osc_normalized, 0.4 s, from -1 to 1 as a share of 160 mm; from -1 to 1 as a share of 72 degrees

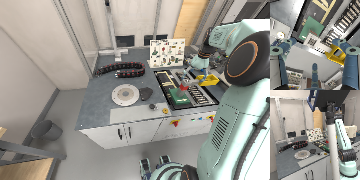R 479 -262 1102, 5 -9 -99, 2 -100 9, 109, tips 0 -65 147, 53 31 147, -53 30 147. Base. Camera 53 198 1497, 66 -10 -74, -14 -99 0

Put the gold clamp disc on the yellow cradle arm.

[-0.139, 0.217, -0.061, -0.055, -0.182, 0.023, -0.10, 0.000, 0.065, 0.000, -0.075, -0.044, -0.013, 0.080, -0.043, -0.007, 0.000, 0.000, 0.000]
